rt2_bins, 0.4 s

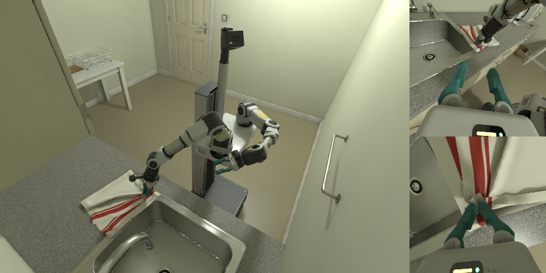R -122 -622 947, -10 -36 -93, -96 28 0, 2. L 156 -417 1113, -72 -60 -35, -65 76 4, 36. Camera 415 -995 1837, -38 66 -65, 85 52 3

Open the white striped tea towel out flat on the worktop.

0 133 135 126 131 126 130 254 128 128 128 128 128 128 128
